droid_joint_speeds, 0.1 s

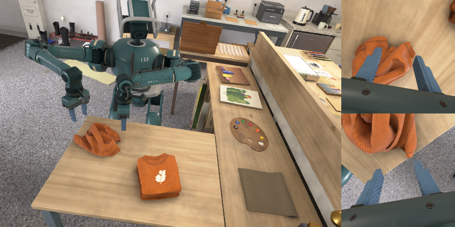R joints 113 43 -104 102 -73 88 -6, 452 -183 139, 0 0 -100, 89 -45 0, 51. L joints 114 16 -105 86 112 -83 -13, 475 29 146, 3 -2 -100, 98 19 2, 53. Torso joints 263. Base. Camera 1211 208 802, -79 3 -61, -6 99 12

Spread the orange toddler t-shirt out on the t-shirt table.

[-0.02, 0.06, -0.04, -0.01, -0.03, -0.03, 0.36, 0.55, -0.13, -0.27, 0.05, -0.27, -0.04, -0.06, -0.41, 0.53, 0.000, 0.000, 0.000, 0.00]
